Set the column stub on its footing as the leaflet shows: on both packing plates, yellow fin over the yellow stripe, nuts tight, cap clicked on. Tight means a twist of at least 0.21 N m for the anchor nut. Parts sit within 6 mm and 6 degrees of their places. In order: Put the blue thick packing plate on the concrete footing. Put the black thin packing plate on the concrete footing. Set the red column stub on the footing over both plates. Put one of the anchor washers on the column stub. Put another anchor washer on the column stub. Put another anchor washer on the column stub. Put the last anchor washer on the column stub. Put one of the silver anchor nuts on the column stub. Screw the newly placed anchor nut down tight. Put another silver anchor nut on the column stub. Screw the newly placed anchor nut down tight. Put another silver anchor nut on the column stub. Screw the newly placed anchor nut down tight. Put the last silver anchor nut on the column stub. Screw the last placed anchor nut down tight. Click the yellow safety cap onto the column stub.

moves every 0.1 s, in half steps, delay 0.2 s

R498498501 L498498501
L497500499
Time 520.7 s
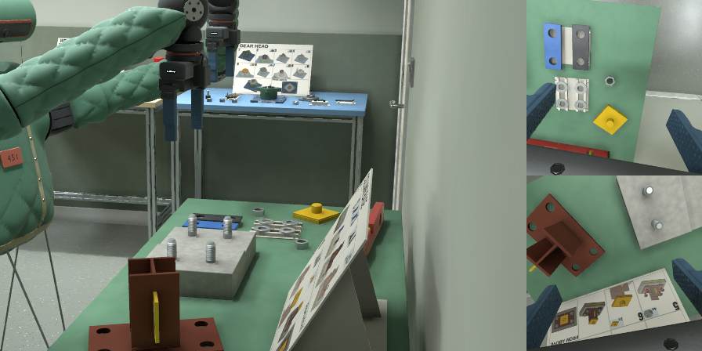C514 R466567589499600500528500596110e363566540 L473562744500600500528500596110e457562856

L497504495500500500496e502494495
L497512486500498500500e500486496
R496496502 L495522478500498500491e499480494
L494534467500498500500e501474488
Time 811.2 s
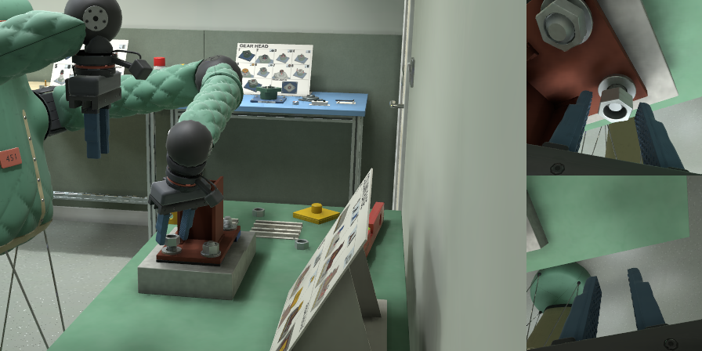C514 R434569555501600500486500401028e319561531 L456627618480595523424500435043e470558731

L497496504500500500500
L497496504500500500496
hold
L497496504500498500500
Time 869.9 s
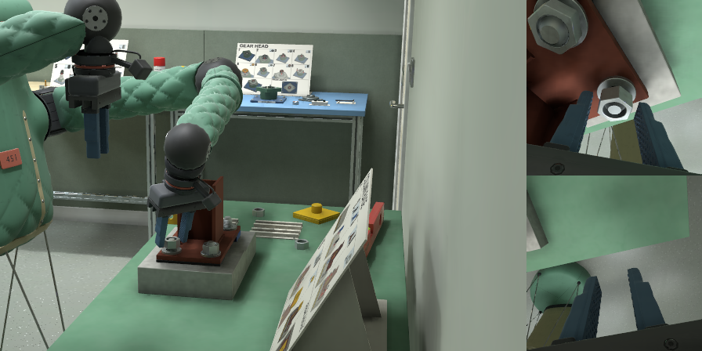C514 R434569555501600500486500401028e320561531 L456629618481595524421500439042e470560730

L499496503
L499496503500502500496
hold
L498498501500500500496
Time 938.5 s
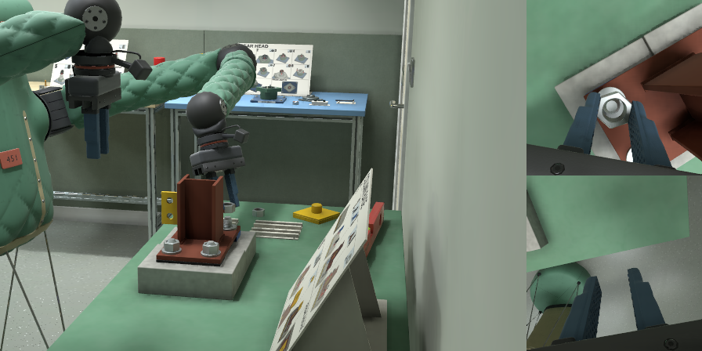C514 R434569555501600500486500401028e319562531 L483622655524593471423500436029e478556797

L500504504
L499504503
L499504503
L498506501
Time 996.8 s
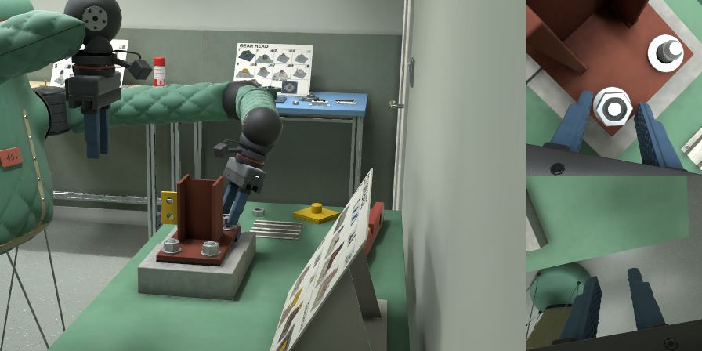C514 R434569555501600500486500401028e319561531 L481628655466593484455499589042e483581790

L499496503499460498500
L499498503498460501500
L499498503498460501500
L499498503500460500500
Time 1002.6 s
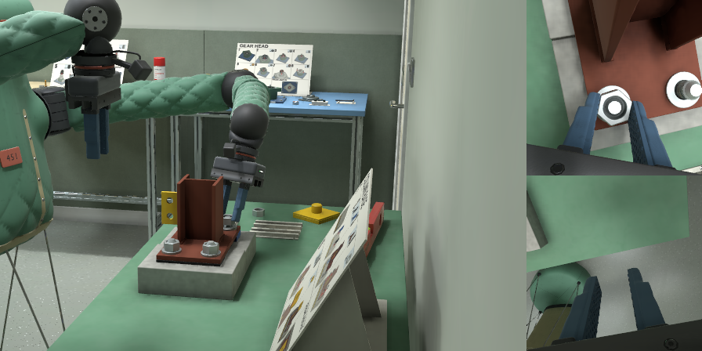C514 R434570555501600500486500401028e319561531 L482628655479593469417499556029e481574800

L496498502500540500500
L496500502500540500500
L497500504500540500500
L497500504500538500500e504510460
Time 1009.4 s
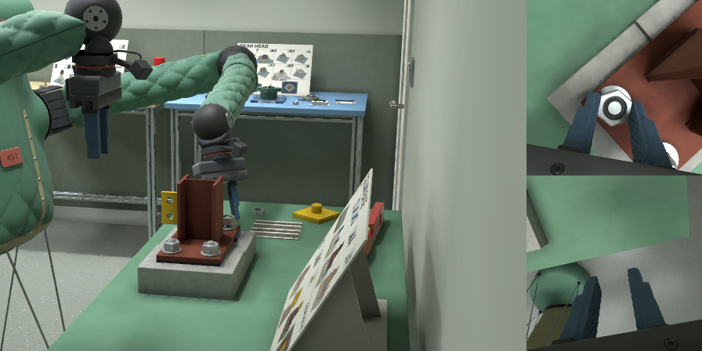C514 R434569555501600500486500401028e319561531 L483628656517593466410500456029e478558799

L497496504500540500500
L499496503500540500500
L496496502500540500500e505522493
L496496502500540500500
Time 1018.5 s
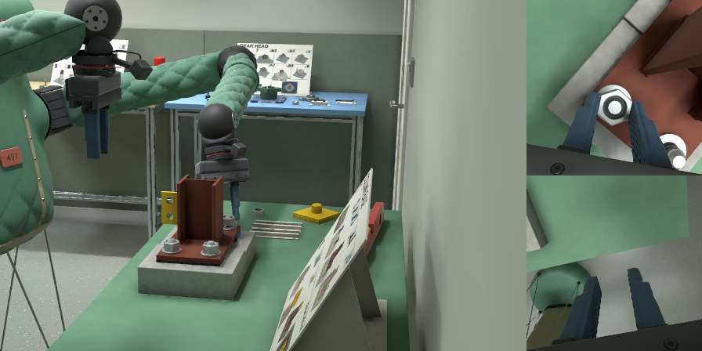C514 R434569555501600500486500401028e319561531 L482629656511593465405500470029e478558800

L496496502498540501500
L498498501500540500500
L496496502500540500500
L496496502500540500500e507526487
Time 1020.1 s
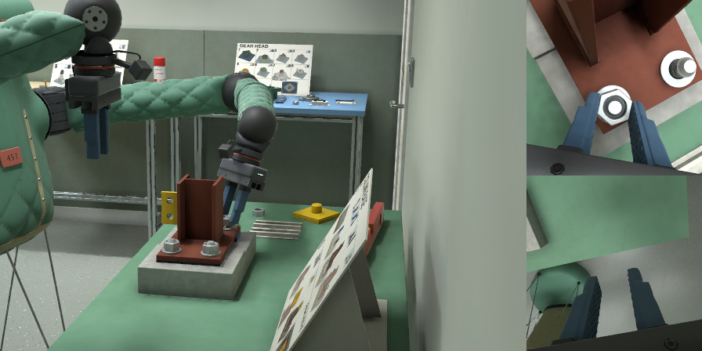C514 R434569555501600500486500401028e319561531 L482629655470593479440499580029e482576794

L496498502498540501500
L496498502500540500500
L496498502500540500500e502508461
L496498502500536500500
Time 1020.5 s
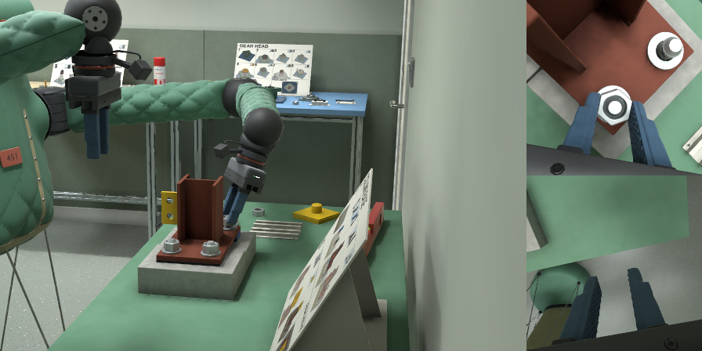C514 R434569555501600500486500401028e319561531 L482629655465593487463499593029e483578790

L496498502500522500506
hold
L497498504500502500500
hold
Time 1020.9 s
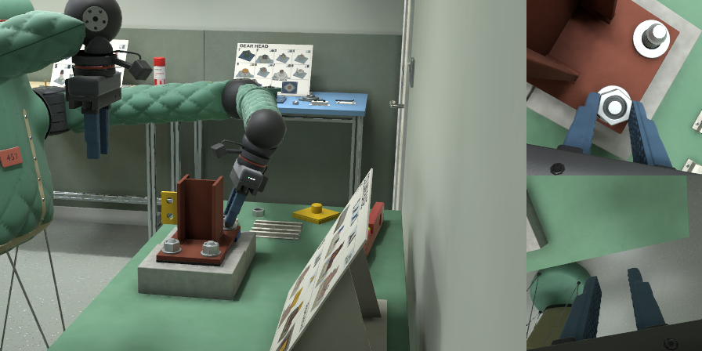C514 R434569555501600500486500401028e319561531 L482629655463593495483499599029e483579785

hold
hold
L496498502500498500515
L496498502500498500513
hold
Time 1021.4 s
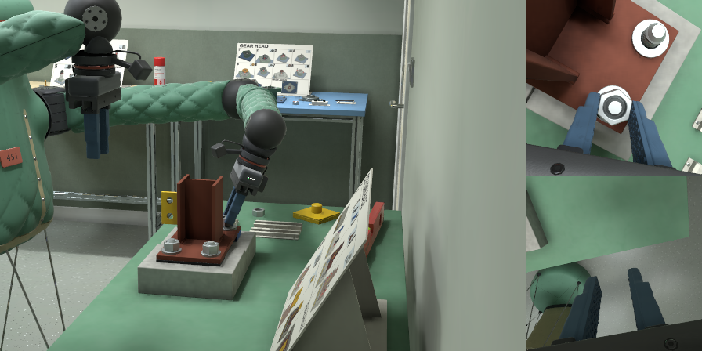C514 R434569555501600500486500401028e319561531 L482629655463593495484499599029e483579785

hold
L501498502500492500500
L499498503500476500500
L499498503500464500500
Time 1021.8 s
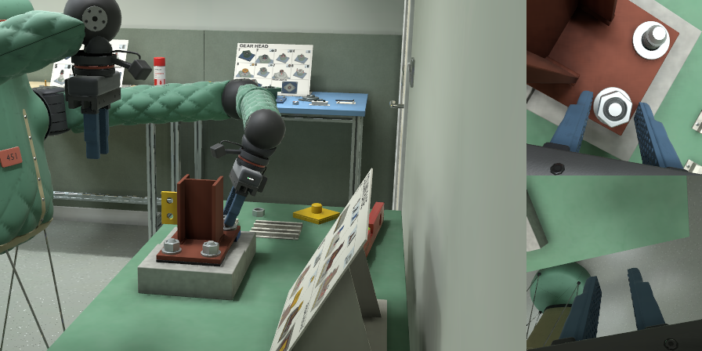C514 R434569555501600500486500401028e319561531 L481629655463593495483499598042e483579785

L499496503497460499500
L497496504497460499500
L499496503500458500500e498494514
L498496501500460500500
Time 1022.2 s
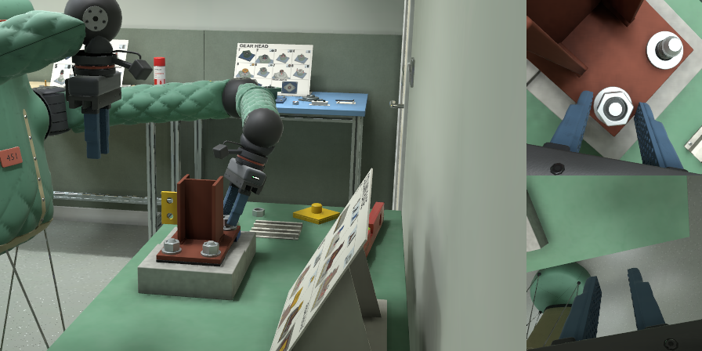C514 R434569555501600500486500401028e319561531 L481629655466593485458500591042e483579789

L498496501500460500500
L499498503500460500500
L501496502500460500500
L499496503497462499500
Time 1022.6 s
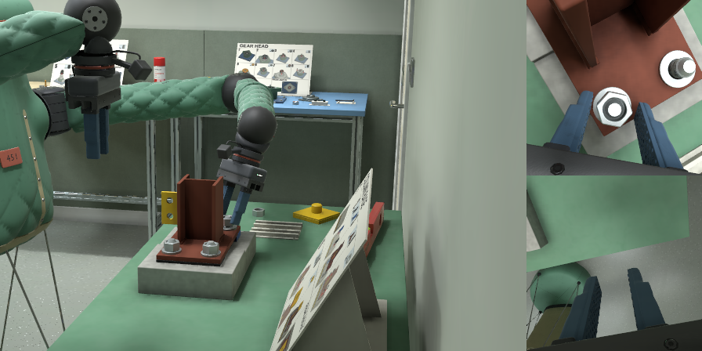C514 R434569555501600500486500401028e319561531 L482629655473593475430499571042e482575796

L499496503499460498500
L499498503500460500500e497484504
L498496501500460500500
L496496502500460500500
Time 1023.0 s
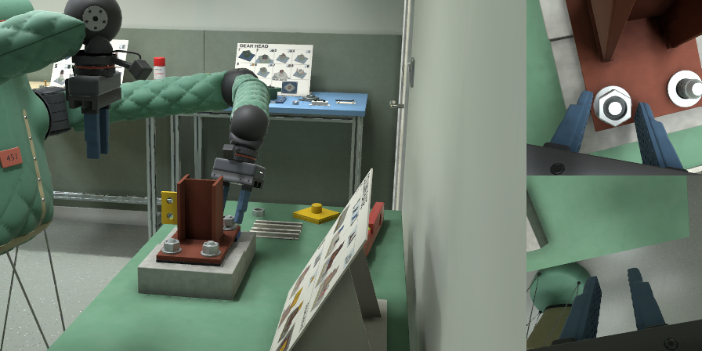C514 R434569555501600500486500401028e319561531 L482629655481593468414500551042e481573799

L497498504500462500500
L499496503499460498500
L499496503499460498500
L499498503500460500500
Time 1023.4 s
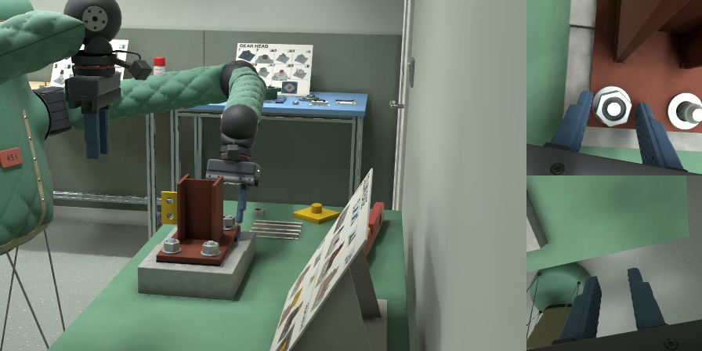C514 R434569555501600500486500401028e319561531 L482629655491593464403499523042e480568801

L499496503500460500500e498480492
L499496503500462500500
L497496504499462498500
L499496503499460498500
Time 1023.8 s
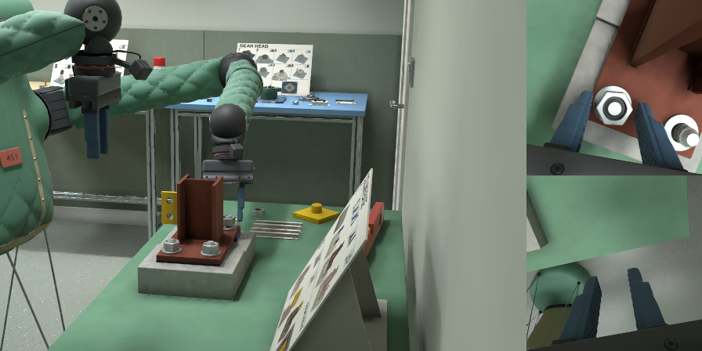C514 R434569555501600500486500401028e319561531 L482629655503593463400500490042e479562802

L499496503500460500500e498478479
L497498504500460500500
L499496503500460500500
L499498503500460500500
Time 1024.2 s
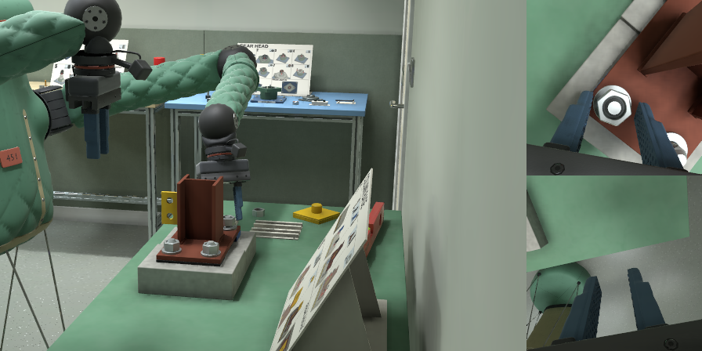C514 R434569555501600500486500401028e319561531 L482629656513593465406500465042e478558800

L499496503499460498500
L497496504499470498500
L497498504500486500500
L499498503
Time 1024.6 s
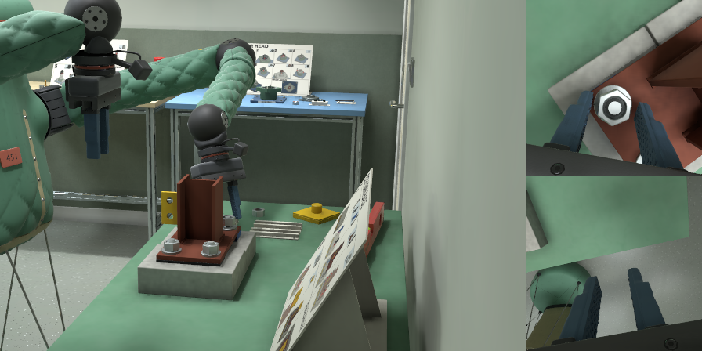C514 R434569555501600500486500401028e319561531 L482629656523593470421500439042e477553797

hold
L499498503500500500500
L496498502500500500496
hold
hold
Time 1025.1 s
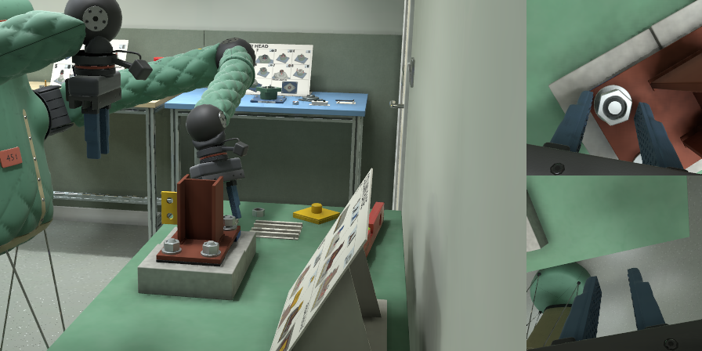C514 R434569555501600500486500401028e319561531 L483629656524593471423500436042e477552796

L499496503500500500496
L499496503500500500495
L499498503
L499498503500500500496
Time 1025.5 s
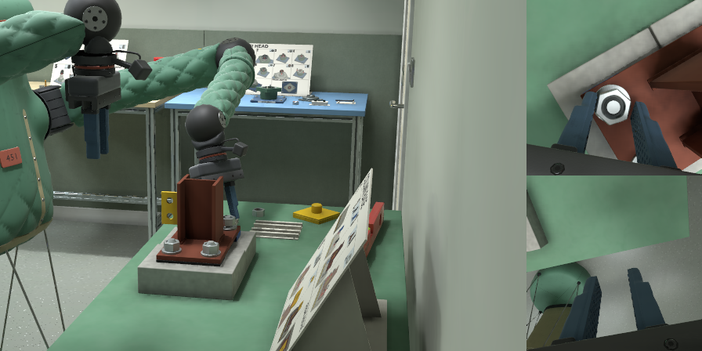C514 R434569555501600500486500401028e319561531 L482629656524593471423500437035e477552795

hold
L496498502500500500496
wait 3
L496498502500516500500
L497498504500534500500e505520509
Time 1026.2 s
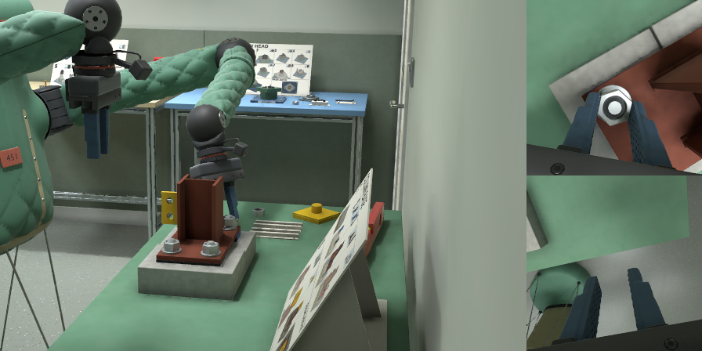C514 R434569555501600500486500401028e319561531 L483629656524593471423500436029e477552795

L497498504500540500500
L497498504500540500500
L496498502500540500500
L496498502500542500500
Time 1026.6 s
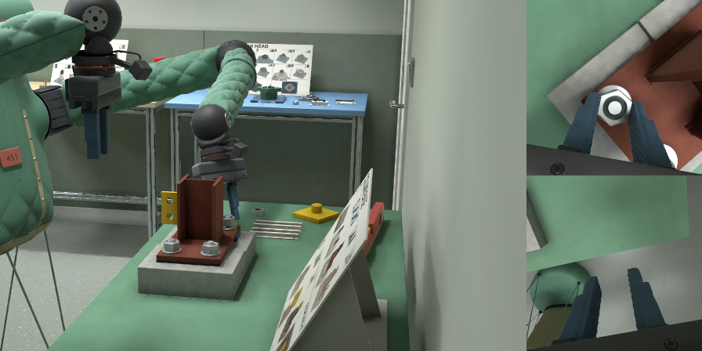C514 R434569555501600500486500401028e319561531 L483629656518593467412500452029e477555798

L496498502500542500500
L498496501500540500500e507528496
L498496501500540500500
L498496501500538500500
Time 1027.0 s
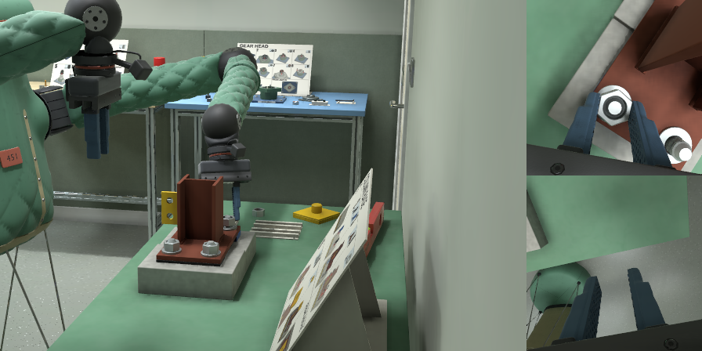C514 R434569555501600500486500401028e319561531 L482629656507593464402500481029e478560801

L498496501500540500500
L498496501500540500500
L498496501498540501500
L498498501498540501500e507528483
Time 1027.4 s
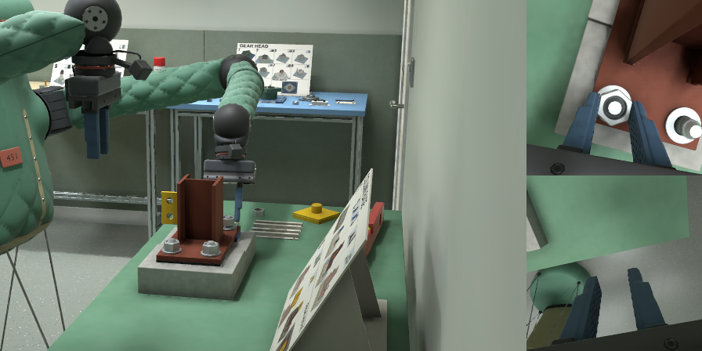C514 R434569555501600500486500401028e319561531 L482629655496593463401500510029e479565802

L498496501500540500500
L498496501499540498500
L498496501498540501500
L498496501498540501500
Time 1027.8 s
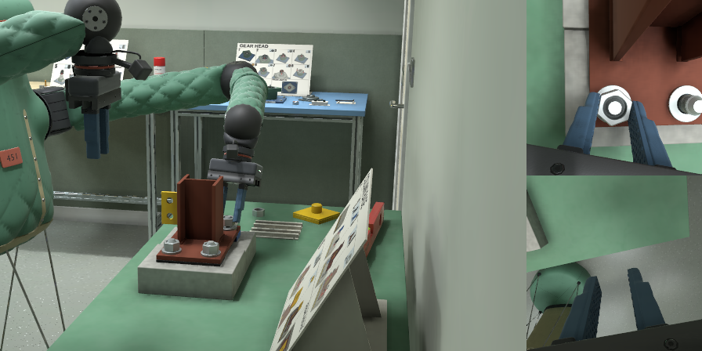C514 R434569555501600500486500401028e319561531 L482629655485593466408499539029e480569801

L498496501497540499500
L498496501499540498500
L498496501500538500500
L498498501498540501500
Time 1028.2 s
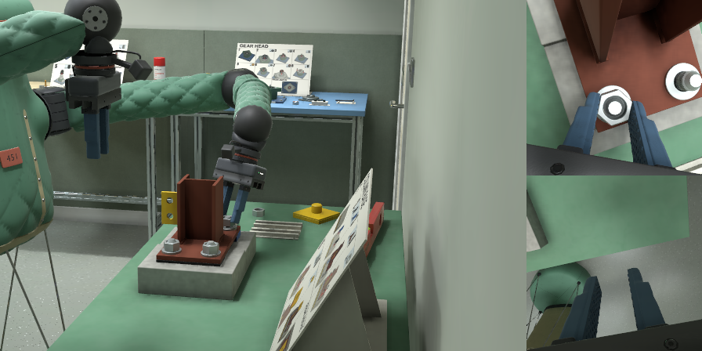C514 R434569555501600500486500401028e319561531 L482629655475593472424499565029e481574797

L498498501498540501500e505516462
L498498501500540500500
L498498501499538498500
L498498501500538500500
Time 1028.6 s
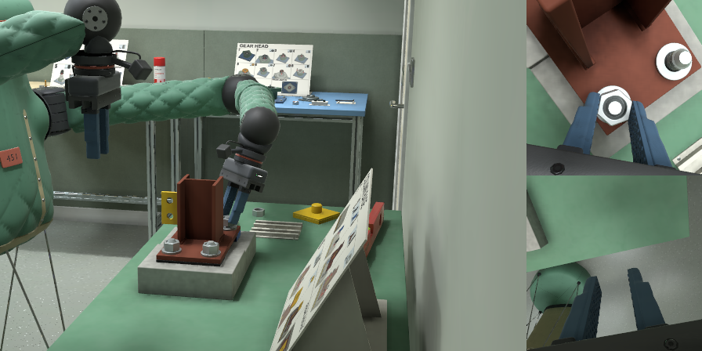C514 R434569555501600500486500401028e319561531 L482629655468593481447499585029e482576792

L498498501500540500500
L498498501498536501500
L498498501498522501500
hold
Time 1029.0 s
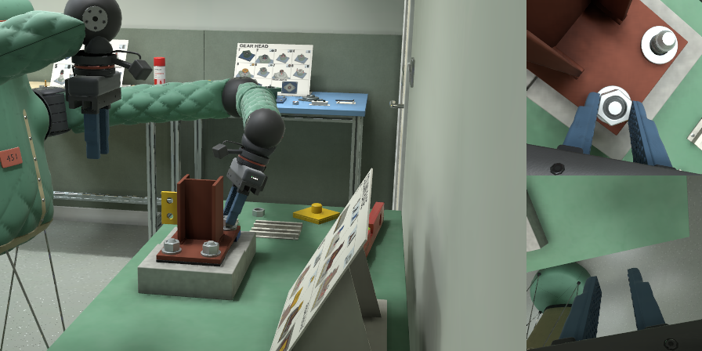C514 R434569555501600500486500401028e319561531 L482629655464593491474499596029e483578787

hold
L498498501499500498515
L498498501499500498513
hold
